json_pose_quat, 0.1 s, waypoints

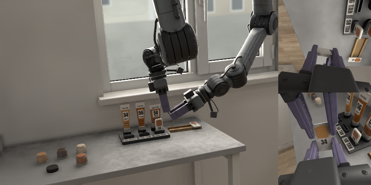R 234 11 887, 51 70 -50, 80 -59 0, 33. L 251 33 917, -10 -13 -99, 80 -60 0, 33. Base. Camera -583 739 1211, 80 -56 -20, -59 -81 -8
{"right": {"position": [0.234, 0.011, 0.887], "rotation": [0.227, -0.774, -0.389, -0.446], "gripper": 0.033}, "left": {"position": [0.251, 0.033, 0.917], "rotation": [0.034, 0.891, 0.448, -0.073], "gripper": 0.033}, "base": [0.000, 0.000, 0.000]}

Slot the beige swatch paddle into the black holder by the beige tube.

{"right": {"position": [0.234, 0.010, 0.887], "rotation": [0.230, -0.774, -0.386, -0.446], "gripper": 0.044}, "left": {"position": [0.251, 0.033, 0.916], "rotation": [0.038, 0.890, 0.449, -0.073], "gripper": 0.024}, "base": [0.000, -0.001, 0.000]}
